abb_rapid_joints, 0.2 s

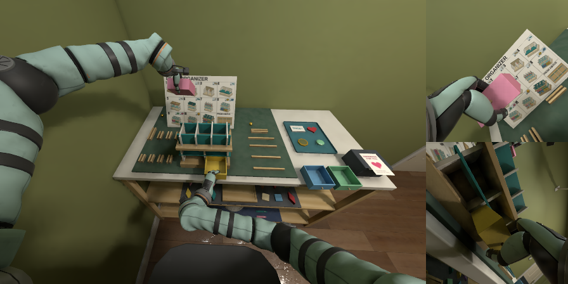R joints 34 0 -71 82 77 135 -147, 430 1 849, 56 -41 -72, 71 -21 67, 5, tips 14 29 104, 17 49 104, 3 44 103. L joints 104 48 -92 67 -118 64 -148, 687 170 1123, 9 1 -100, -100 0 -9, 9, tips 13 -27 103, 18 -49 104, 3 -50 103. Torso joints 286. Base. Camera 120 4 1414, 68 3 -74, 4 -100 0
T_ROB_R: MoveAbsJ [33.7,0.1,-71.0,82.3,76.7,134.8,-147.0], vmax, fine, tool0;
T_ROB_R: g_MoveTo 4.9;
T_ROB_R: Set_thumb [13.6,28.8,103.7];
T_ROB_R: Set_index [17.4,48.7,103.9];
T_ROB_R: Set_middle [3.5,43.8,103.2];
T_ROB_L: MoveAbsJ [104.1,47.6,-91.7,66.7,-118.5,63.7,-147.9], vmax, fine, tool0;
T_ROB_L: g_MoveTo 9.5;
T_ROB_L: Set_thumb [12.8,-27.3,103.0];
T_ROB_L: Set_index [18.0,-48.7,104.3];
T_ROB_L: Set_middle [3.2,-50.1,102.8];
Set_torso [285.9];
Set_base [0.0,0.0,0.0];

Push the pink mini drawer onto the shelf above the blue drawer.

T_ROB_R: MoveAbsJ [34.6,0.2,-70.9,81.5,78.0,134.2,-146.0], vmax, fine, tool0;
T_ROB_R: g_MoveTo 0.0;
T_ROB_R: Set_thumb [14.5,40.6,99.5];
T_ROB_R: Set_index [17.2,46.6,103.3];
T_ROB_R: Set_middle [3.7,40.8,101.9];
T_ROB_L: MoveAbsJ [104.2,47.6,-91.7,66.8,-118.5,63.7,-147.9], vmax, fine, tool0;
T_ROB_L: g_MoveTo 0.1;
T_ROB_L: Set_thumb [13.2,-36.5,100.6];
T_ROB_L: Set_index [17.8,-46.1,103.6];
T_ROB_L: Set_middle [3.3,-47.2,102.2];
Set_base [-0.2,0.1,0.0];
